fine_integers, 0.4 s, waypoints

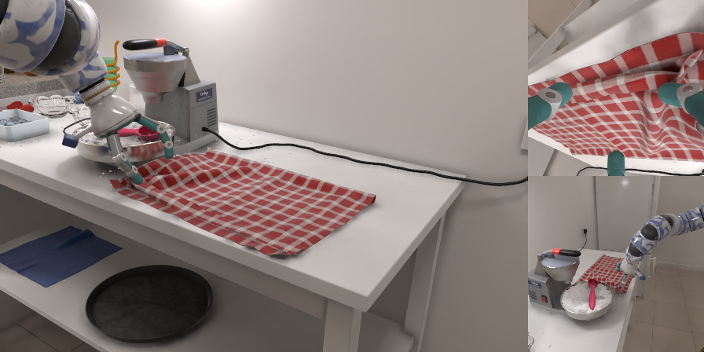R 492 -203 67, 28 -41 -87, 87 49 5, 86, tips 0 -52 147, 44 25 147, -44 25 147. Camera -137 -893 406, 78 51 -36, 56 -83 3
49230,-20307,6676,13589,22827,-2913,8578,0,-5178,14693,4392,2505,14679,-4352,2529,14682

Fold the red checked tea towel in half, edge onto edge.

49523,-20802,8322,16204,23191,-2061,8968,0,-5319,14685,4598,2625,14660,-4554,2650,14663
